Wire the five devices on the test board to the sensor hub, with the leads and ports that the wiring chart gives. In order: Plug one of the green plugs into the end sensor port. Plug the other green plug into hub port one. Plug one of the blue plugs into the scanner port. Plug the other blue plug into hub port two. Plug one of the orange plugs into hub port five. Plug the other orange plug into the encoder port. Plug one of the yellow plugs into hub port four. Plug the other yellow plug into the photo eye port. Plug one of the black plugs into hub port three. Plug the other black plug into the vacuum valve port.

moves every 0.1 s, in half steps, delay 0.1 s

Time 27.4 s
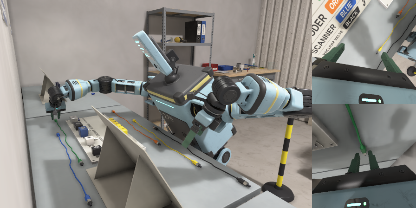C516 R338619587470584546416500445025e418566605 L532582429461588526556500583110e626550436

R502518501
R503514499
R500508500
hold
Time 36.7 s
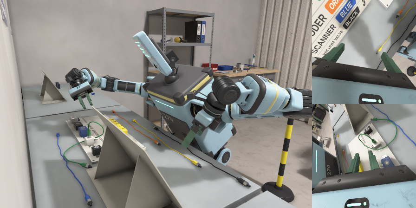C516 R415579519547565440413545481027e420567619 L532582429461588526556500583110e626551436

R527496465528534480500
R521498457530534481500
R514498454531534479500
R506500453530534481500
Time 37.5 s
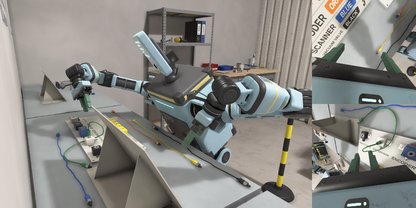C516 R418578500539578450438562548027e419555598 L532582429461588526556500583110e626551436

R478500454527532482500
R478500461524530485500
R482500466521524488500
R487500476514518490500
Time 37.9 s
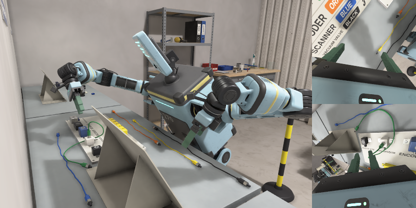C516 R413578491538581457459557571027e421551584 L532582429461588526556500583110e626551436

Re507488481
R499500497502502501500
hold
R500500500500500500500
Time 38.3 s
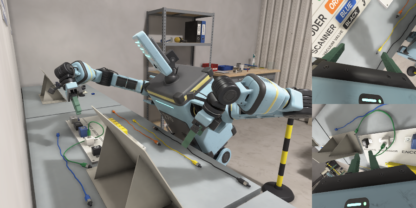C516 R412578490538582458463555575027e422550582 L532582430461588526556500583110e626551436

B500501500
B502506500
B504514500
B506522500
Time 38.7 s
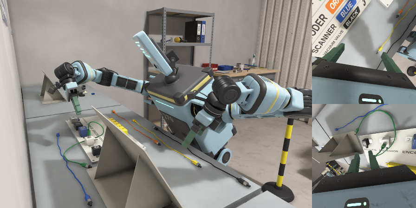C516 R413578488538582457464556574027e423550579 L533582427461588526556500583110e627551433

B507527500
B508530500
B508530500
B507527499
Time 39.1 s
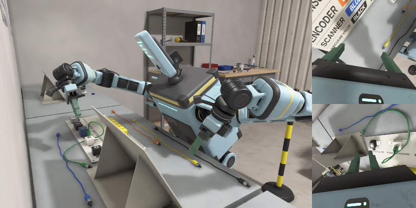C516 R417578475538582458463556575027e426550566 L537582414461588526556500583110e630551421

B505522499
B504515500
B502507500
hold
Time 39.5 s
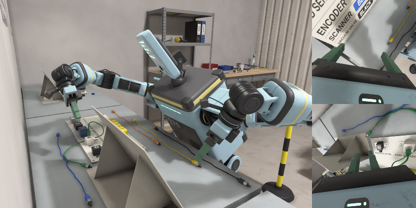C516 R419578467538582458463555575027e429550559 L539582406461588526556500583110e632551413

hold
hold
hold
hold
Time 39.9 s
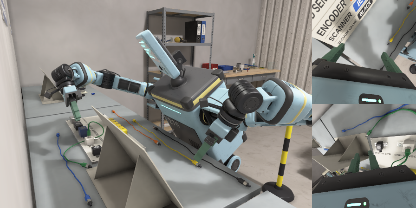C516 R418578468538582457464556575027e429550560 L538582407461588526556500583110e632551414

hold
hold
R505512491508510494500
R511524480517520489500
R516534472522526484500
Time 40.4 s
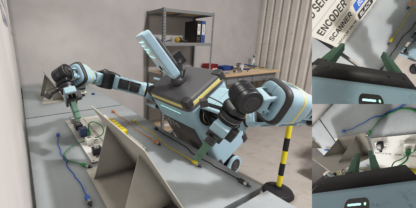C516 R419580467538583459469553579027e429550557 L538582407461588526556500583110e632551414

R517538468527532482500
R521540465530534481500
R521538463528534480500
R521540465528536480500
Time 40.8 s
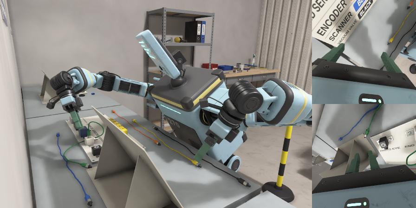C516 R423588459541585466497538592027e432552546 L538582407461588526556500583110e632551414

R519546470530536481500
R515552475530534481500
R510558482528534480500
R506566487525530483500
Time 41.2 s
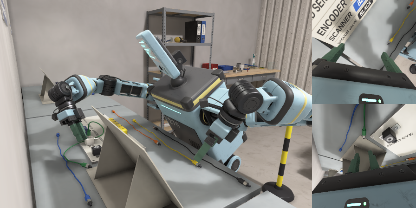C516 R427599453546585473527515595027e435557537 L539582407461588526556500583110e632551414

R505574491519524488500
R502568494511514491500
R499552497506506496500
R500528500
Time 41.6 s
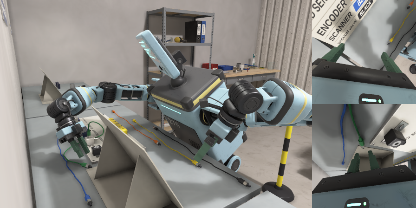C516 R428614452550584477542500591027e436565533 L538582407461588526556500583110e632551414

hold
R500500500
R500500500
R500502500
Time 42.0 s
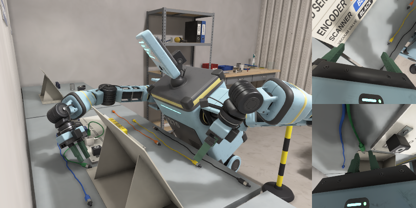C516 R428616452550584477542500591027e436566533 L538582407461588526556500583110e632551414

R502510501
R503520499500502500500
R503524499
R502524501
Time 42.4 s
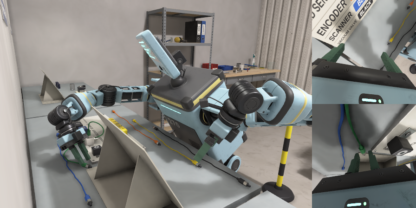C516 R428620451549584476543500590027e435567533 L538582407461588526556500583110e632551414

R499520502
R498516499
hold
hold
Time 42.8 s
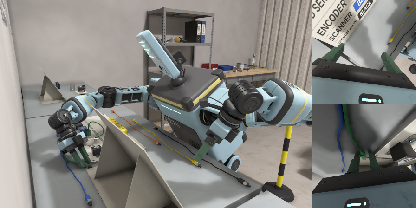C516 R428623452549584476543500590027e435569533 L538582407461588526556500583110e632551414

R500504500499500502473
hold
R501504498500500500500
hold
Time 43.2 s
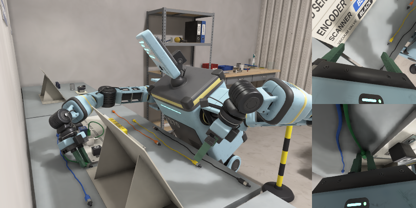C516 R428623452549584477543500590016e435569533 L539582407461588526556500583110e632551414

hold
hold
R500470500497498501500
R501436503494494504500
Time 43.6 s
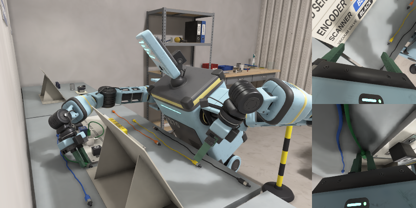C516 R428621452549584477542501591016e435568534 L538582407461588526556500583110e632551414

R503410510486484510500
R507404517478472516500e490440537
R504408520472466520500e489444545
R504416518470464519500e493452546
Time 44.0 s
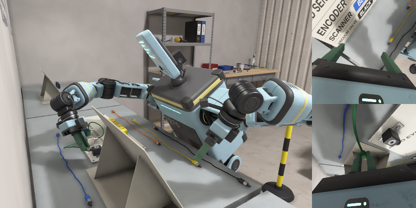C516 R429601455544585472524519595016e433556542 L539582407461588526556500583110e632550414

R506422519470466519500e490464541
R506422519470466519500e492472542
R506422519470464519500e496472537
R505422521472464520500
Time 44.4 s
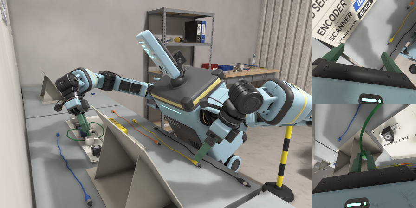C516 R430583459540584464493542591016e431548551 L538582407461588526556500583110e632551414

R508428526472466520500
R510436533470466519500
R511450542470466519500
R514462551470466519500
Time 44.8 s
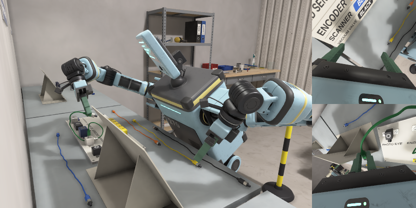C516 R433569466537582456463557574016e430545562 L538582407461588526556500583110e632551414

R518476563470464519500
R520490572472464520500
R520496577472466520500
R520498577470466519500
